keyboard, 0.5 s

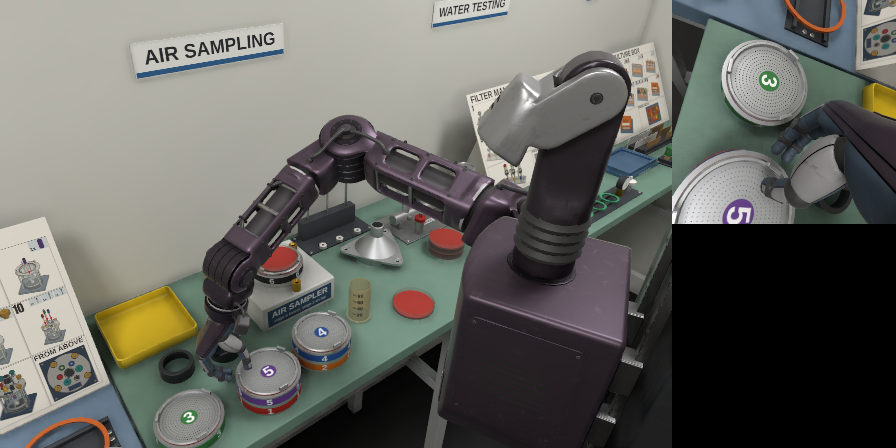R -155 651 568, 43 90 6, -89 44 -13, 22, tips 13 22 105, 20 57 106, 6 57 105, -9 34 56, -18 33 50. Base. Camera 1487, 1 54 84, 100 -1 0

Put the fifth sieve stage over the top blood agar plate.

> f5 x8 thumb 0 5 0 index 0 -7 1 middle 0 -5 0
